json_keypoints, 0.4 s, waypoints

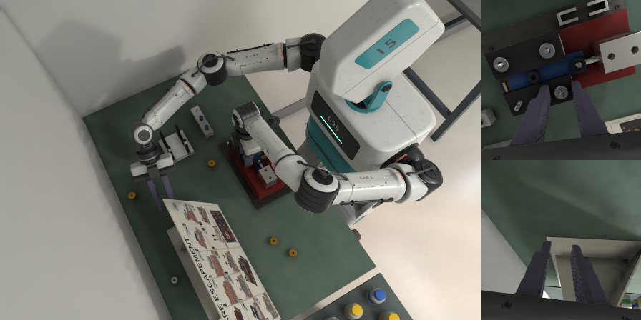R 649 -132 885, 13 65 -75, -98 19 0, 30. L 347 -136 936, 1 0 -100, 17 99 0, 32. Base. Camera 633 356 2118, -20 -37 -91, -87 50 -1
{"right": {"points": [634.0, -210.8, 974.7, 673.5, -137.0, 885.3, 624.7, -127.6, 885.3]}, "left": {"points": [346.0, -135.3, 1056.1, 351.1, -109.7, 936.1, 342.4, -161.4, 936.1]}, "base": [0.0, 0.0, 0.000]}

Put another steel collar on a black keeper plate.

{"right": {"points": [634.1, -210.8, 974.6, 673.5, -137.0, 885.2, 624.8, -127.6, 885.2]}, "left": {"points": [345.9, -135.5, 1065.0, 351.2, -108.8, 945.0, 342.2, -162.5, 945.1]}, "base": [0.2, 0.0, 0.000]}
